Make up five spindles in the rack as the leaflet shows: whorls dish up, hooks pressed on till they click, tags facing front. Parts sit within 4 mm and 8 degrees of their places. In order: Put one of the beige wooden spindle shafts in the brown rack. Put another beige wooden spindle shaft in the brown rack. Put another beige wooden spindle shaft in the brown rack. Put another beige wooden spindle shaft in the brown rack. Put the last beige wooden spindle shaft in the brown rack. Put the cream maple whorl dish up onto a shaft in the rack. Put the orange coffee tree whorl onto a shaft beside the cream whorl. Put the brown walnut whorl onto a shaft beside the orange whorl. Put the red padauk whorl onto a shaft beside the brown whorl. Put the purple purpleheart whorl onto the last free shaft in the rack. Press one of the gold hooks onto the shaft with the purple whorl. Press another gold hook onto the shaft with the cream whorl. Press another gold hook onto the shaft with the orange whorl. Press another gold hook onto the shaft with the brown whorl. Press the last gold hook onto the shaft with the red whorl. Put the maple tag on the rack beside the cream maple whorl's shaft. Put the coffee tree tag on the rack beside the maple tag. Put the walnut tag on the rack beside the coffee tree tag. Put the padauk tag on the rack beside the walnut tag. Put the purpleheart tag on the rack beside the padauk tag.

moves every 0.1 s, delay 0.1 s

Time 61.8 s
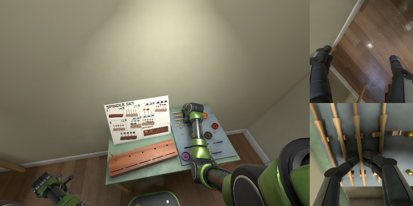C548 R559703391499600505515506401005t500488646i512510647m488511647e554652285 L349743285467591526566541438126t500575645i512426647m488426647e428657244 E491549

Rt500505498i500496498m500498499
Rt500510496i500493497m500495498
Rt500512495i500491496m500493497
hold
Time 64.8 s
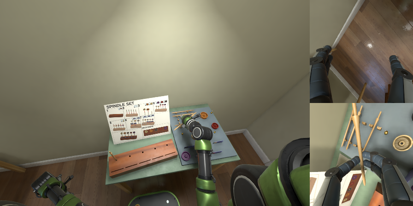C548 R549677365505583555561541432003t500490645i512509647m488510646e549657240 L349743286467591526566541438126t500575645i512426647m488426647e428657244 E491549

R483488479514486494500
R484487479514486494500
R484487480515486495500
R484487481515487495500
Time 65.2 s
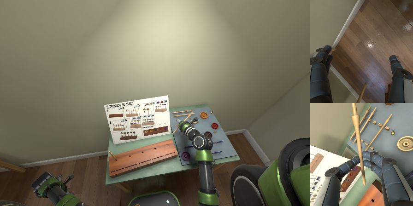C548 R543672359501573569574546451003t500490645i512509647m488510646e549655228 L349743286467591526566541438126t500575645i512426647m488426647e428657244 E491549

R483488481515487495500
R481489481515487494500
R479490481514486494500
R476491481514487494500
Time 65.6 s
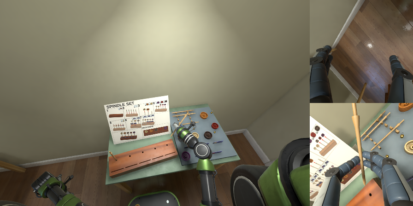C548 R536668353494560580583547471003t500490645i512509647m488510646e548651218 L349743286467591526566541438126t500575645i512426647m488426647e428657244 E491549

R473493480514487495500
R470495480514487495500t500509496m500491496
R467498479513487495500
R464500479513488495500
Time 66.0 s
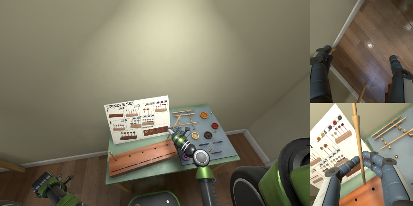C548 R526666346485547587589544492003t500490645i512509646m488510646e550648211 L349743286467591526566541438126t500575645i512426647m488426647e428657245 E491549

R460501479513488495500
R458501480513488495500
R457501480513488495500
R457502479512488495500
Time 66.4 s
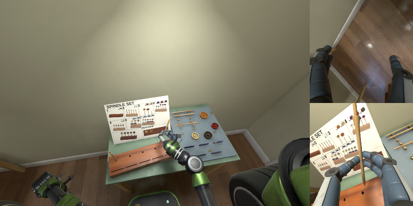C548 R512665340475534591592538511003t500490645i512509646m488510646e560646207 L349743286467591526566541438126t500575645i512426647m488426647e428657245 E491549

R457503479512488495500
R457503480512488495500
R457503479513488495500
R458502478513488495500
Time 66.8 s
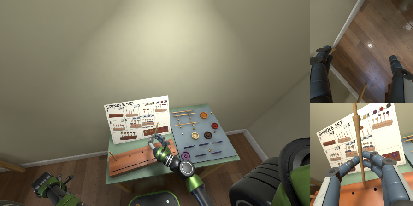C548 R496666333465523591591529528003t500490645i512509646m488510646e571646211 L349743286467591526566541438126t500575645i512426647m488426647e428657245 E491549

R458501478513488495500
R459501479512488495500
R458501479512488495500
R457502479512488495500
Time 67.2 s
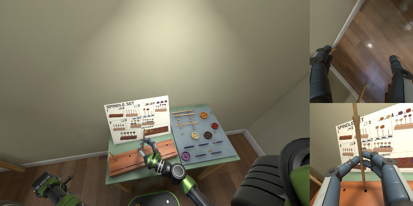C548 R481667326453512588588518544003t500490645i512509646m488510646e578648220 L349743286467591526566541438126t500575645i512426647m488426647e428657245 E491549

R457502478512488495500
R460503480512488496500
R466505482510489496500
R473508486508491497500
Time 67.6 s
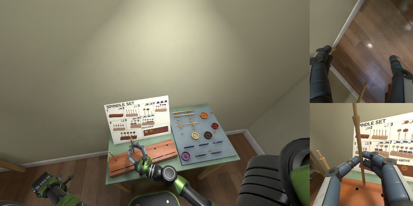C548 R467667319442503582582505557003t500490645i512509646m488510646e579650229 L349743286467591526566541438126t500575645i512426647m488426647e428657244 E491549

R484510491505495498500
R493511495
hold
hold
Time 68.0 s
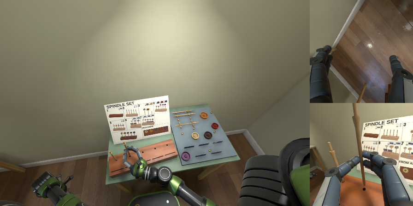C548 R461671316438500578578500562003t500490645i512509646m488510646e577652233 L349743286467591526566541438126t500575645i512426647m488426647e429657244 E491549

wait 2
R500501500
R500502500
R500504499
R501505499
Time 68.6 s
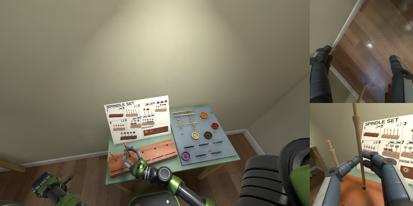C548 R461671316438500578578500562003t500490645i512509646m488510646e577652234 L349743286467591526566541438126t500575645i512426647m488426647e428657244 E491549

R501506499
R501506499
R501505499
R500505499
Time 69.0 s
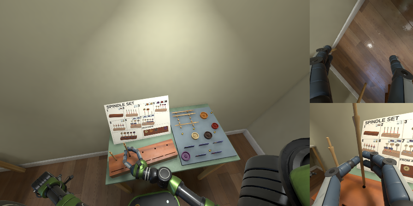C548 R461673316438500578578500562003t500490645i512509646m488510646e577652234 L349743286467591526566541438126t500575645i512426647m488426647e428657244 E491549

R500505499
R500505499
R500505499
R501505499
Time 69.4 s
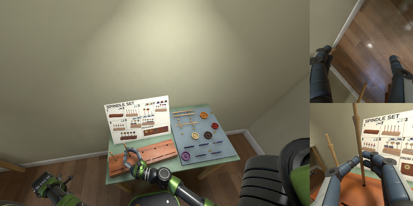C548 R460675316438500578578500562003t500490645i512509646m488510646e576653234 L349743286467591526566541438126t500575645i512426647m488426647e428657244 E491549

R501506499
R501507499
R500507499
R500507499
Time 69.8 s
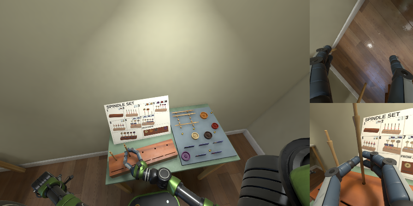C548 R460678316438500578578500562003t500489645i512509646m488510646e576653235 L349743286467591526566541438126t500575645i512426647m488426647e428657244 E491549

R501507499
R501507499
R501506500
R501506500
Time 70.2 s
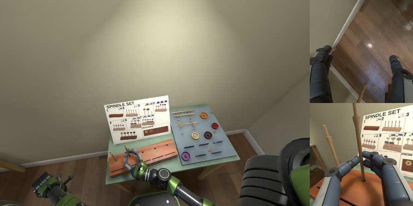C548 R460680316438500578578500562003t500489645i512509646m488510646e575653235 L349743286467591526566541438126t500575645i512426647m488426647e428657244 E491549

R501507500
R501507499
R500506499
R500506499
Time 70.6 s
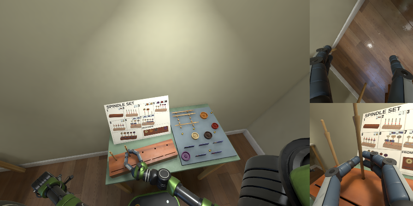C548 R460683316438500578578500562003t500489645i512509646m488510646e575653236 L349743286467591526566541438126t500575645i512426647m488426647e428657244 E491549

R500506499
R501506499
R501505499
R501505499
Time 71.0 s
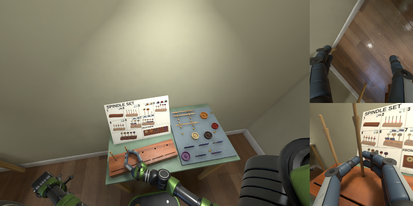C548 R460685316438500578578500562003t500489645i512509646m488510646e574654236 L349743286467591526566541438126t500575645i512426647m488426647e428657244 E491549

R501504500
R501504500
R501503500
R501503500
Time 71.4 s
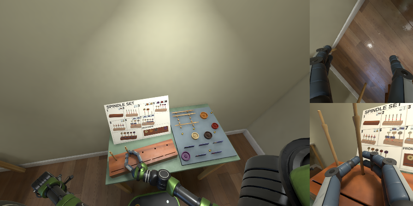C548 R460686316438500578578500562003t500489645i512509646m488510646e573654236 L349743286467591526566541438126t500575645i512426647m488426647e428657244 E491549

R501502500
R501502499
R501499499
hold
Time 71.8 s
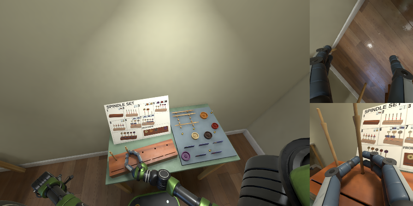C548 R460687316438500578578500562003t500489645i512509646m488509646e573654237 L349743286467591526566541438126t500575645i512426647m488426647e428657245 E491549

hold
hold
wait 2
Rt500506498i500494498m500493497
Rt500502499i500498499m500498499
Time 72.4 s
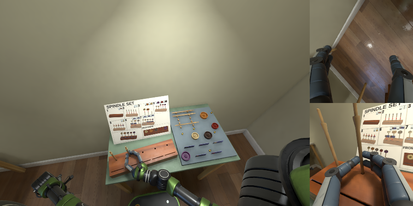C548 R460687316438500578578500562003t500489645i512509646m488510646e573654237 L349743286467591526566541438126t500575645i512426647m488426647e428657244 E491549

Rt500499500i500501500m500501500
Rt500498500i500502500m500502500
Rt500497500i500503500m500503500
Rt500496500i500504500m500504500
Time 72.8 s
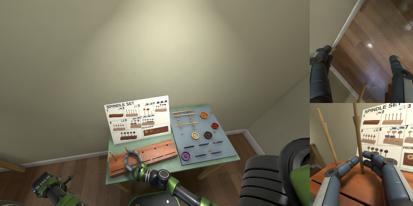C548 R460687316438500578578500562006t500487645i512511647m488511646e573654237 L349743286467591526566541438126t500575645i512426647m488426647e428657244 E491549

Rt500495500i500506500m500505500
hold
Ri500503500
hold
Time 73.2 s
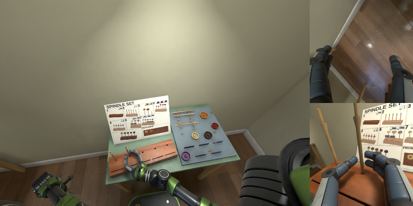C548 R460687316438500578578500562016t500483645i512516647m488516646e573654237 L349743286467591526566541438126t500575645i512426647m488426647e428657244 E491549

Rm500501500
hold
R501500499
R504499496
R507499492
R511498487
R514498483
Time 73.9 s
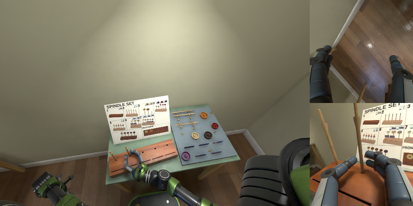C548 R461687315438500578578500562018t500482645i512517647m488517646e574653236 L349743286467591526566541438126t500575645i512426647m488426647e429657244 E491549

R513497484
R511498487
R506498492
hold
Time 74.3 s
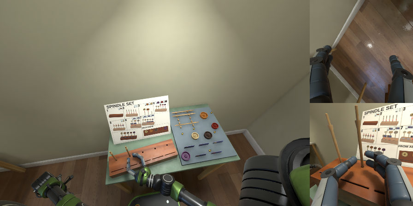C548 R465686310438500578578500562018t500482645i512517647m488517646e579652234 L349743286467591526566541438126t500575645i512426647m488426647e428657245 E491549

hold
hold
R504499501499501500500
R508498503498502501500
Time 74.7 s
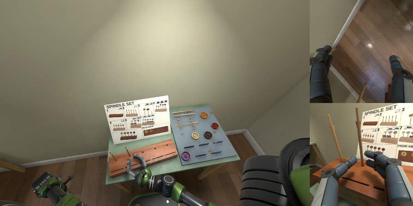C548 R466686309438500578578500562018t500482645i512517647m488517646e580651234 L349743286467591526566541438126t500575645i512426647m488426647e428657244 E491549

R514497507496504502500
R520495511494505503500
R529493515491508504500
R536492519489510504500
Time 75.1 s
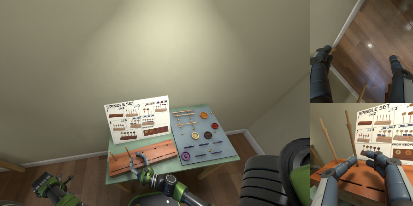C548 R471685312441503581581505559018t500482645i512517647m488517646e581650231 L349743286467591526566541438126t500575645i512426647m488426647e428657244 E491549

R540491522488511505500
R542491523488512505500
R542491524488512506500
R541491524488512505500
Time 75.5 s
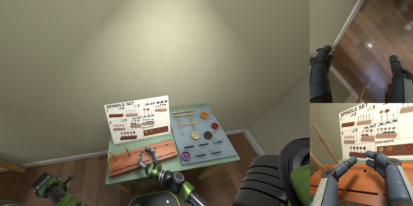C548 R484683320451512587587517546018t500482645i512517647m488517646e581647222 L349743286467591526566542438126t500575645i512426647m488426647e428657245 E491549

R541491524487512505500
R542490523487513505500
R542490522487513505500
R542490522488513505500
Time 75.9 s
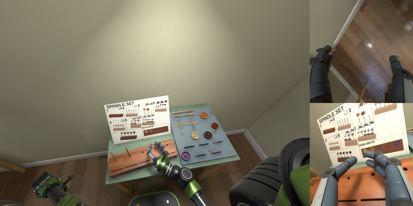C548 R499680328463523590591529530018t500482645i512517647m488517646e574645211 L349743286467591526566542438126t500575645i512426647m488426647e428657245 E491549

R542490522488512505500
R541489523488512506500
R541490524487512506500
R540491525487512505500
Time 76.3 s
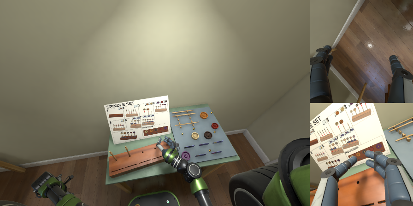C548 R513677335474534590592538512018t500482645i512517647m488517646e562644205 L349743286467591526566542438126t500575645i512426647m488426647e428657245 E491549

R539493525487512505500
R538494524487513505500
R535495523487513505500
R532497523487513505500
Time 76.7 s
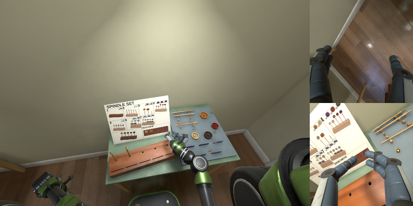C548 R527675344484547587589544493018t500482645i512517647m488517646e551646208 L349743286467591526566541438126t500575645i512426647m488426647e428657245 E491549

R527500523486513506500
R523502524486514506500
R520504524486514506500
R517505525486514506500
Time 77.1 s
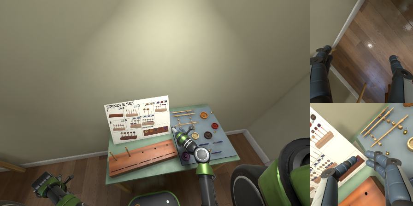C548 R536675352493559580584547472018t500482645i512517647m488517646e548650215 L349743286467591526566541438126t500575645i512426647m488426647e428657245 E491549

R516507524485514506500
R515507525485514506500
R516506525485514506500
R516506525485514506500
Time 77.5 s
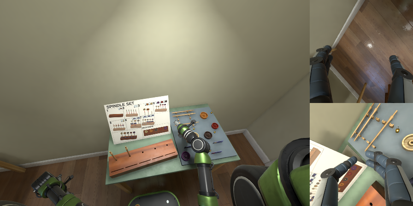C548 R542678360500572569574546451018t500482645i512517647m488517646e549654226 L349743286467591526566541438126t500575645i512426647m488426647e428657244 E491549

R516506525485514506500
R515506525485514506500
R515506525485514506500
R516506525486514506500
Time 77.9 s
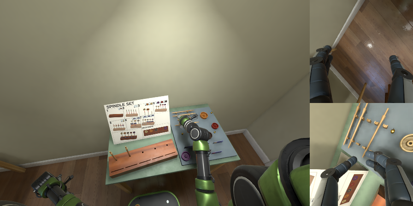C548 R547680369505583555561541432018t500482645i512517647m488517646e550657240 L349743286467591526566541438126t500575645i512426647m488426647e428657244 E491549

R517507525486514506500
R517507525486513506500
R517506525485513506500
R516506525485513505500
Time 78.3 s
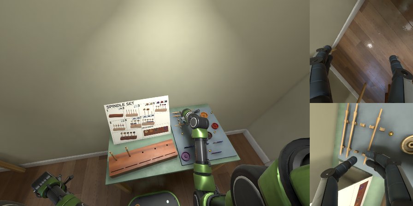C548 R553683377506592539546532417018t500482645i512517647m488517646e551658255 L349743286467591526566541438126t500575645i512426647m488426647e428657244 E491549

R515507525485514505500
R513510527486514505500
R509514529487513505500
R505518532487512505500
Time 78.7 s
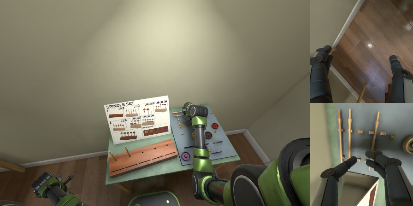C548 R558687386504598521530519407018t500482645i512517647m488517646e552656272 L349743285467591526566541438126t500575645i512426647m488426647e428657244 E491549

R501522533488511505500
R499525533490510504500
R498527524494507503500
R498526513
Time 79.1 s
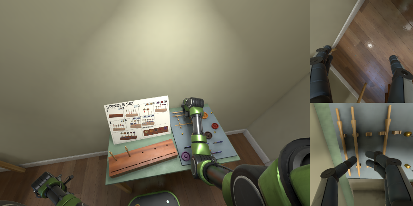C548 R558695397500600507517507402018t500482645i512517647m488517646e554651288 L349743285467591526566541438126t500575645i512426647m488426647e428657244 E491549

R499521504499501501500
R500514500
hold
hold
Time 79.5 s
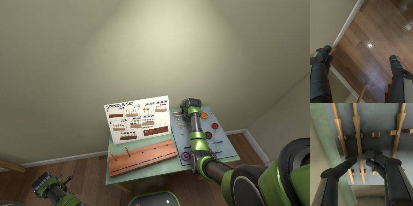C548 R558702399499600505515505401018t500482645i512517647m488517646e554649293 L349743285467591526566542438126t500575645i512426647m488426647e429657244 E491549

hold
R500500499
hold
Rt500504500i500495500m500496500
R500500500
R500501500t500505500i500494500m500496500
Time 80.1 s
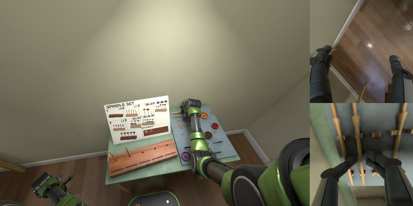C548 R558702399499600505515505401017t500482645i512517647m488517646e554649293 L349743285467591526566541438126t500575645i512426647m488426647e428657244 E491549

Rt500505500i500494500m500496500
Rt500505500i500494500m500496500
Rt500505500i500494499m500496500
Rt500499500i500499499m500495500
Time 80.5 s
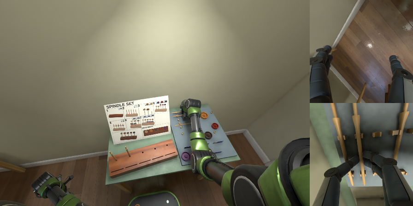C548 R558703400499600505515505401006t500488646i512510647m488512646e554649293 L349743285467591526566541438126t500575645i512426647m488426647e428657244 E491549

R501500499t500503498i500496498m500498499
Rt500507496i500493497m500496498
Rt500512495i500491497m500494497
Ri500491496
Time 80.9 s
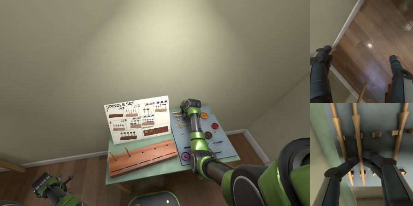C548 R558703400499600505515505401004t500488645i512509647m488510646e554649293 L349743285467591526566541438126t500575645i512426647m488426647e428657244 E491549

Ri500491496
Rm500493497
hold
hold
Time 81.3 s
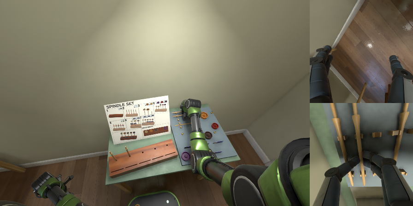C548 R558703400499600505515505401003t500489645i512509647m488510646e554649293 L349743285467591526566541438126t500575645i512426647m488426647e428657244 E491549

hold
R500495499
R501490499
R501481496501499499500
R502475491502498499500
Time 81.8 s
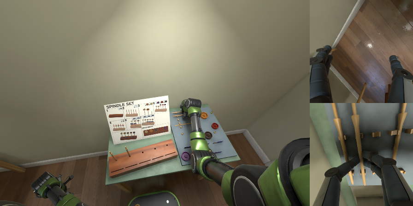C548 R558701399499600505515505401003t500489645i512509647m488510646e554649293 L349743285467591526566541438126t500575645i512426647m488426647e428657244 E491549

R503474478504496498500
R504475467507494497500
R504479459508493496500
R504480457509492496500
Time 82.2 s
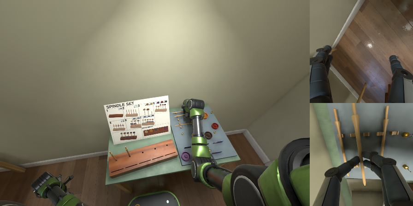C548 R559693392502599511520510403003t500489645i512509647m488510646e554652286 L349743285467591526566541438126t500575645i512426647m488426647e429657244 E491549

R501481459510491495500
R498483461511490495500
R493484465512489494500
R489485469512488494500
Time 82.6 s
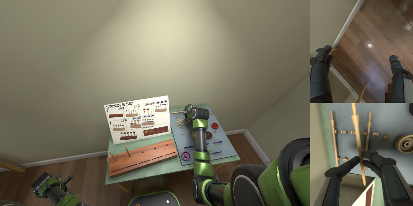C548 R558686379506597524531521407003t500489645i512509647m488510646e552657268 L349743285467591526566541438126t500575645i512426647m488426647e428657244 E491549

R484485473513487494500
R481486476513487494500
R479486477514487494500
R478487477514487493500
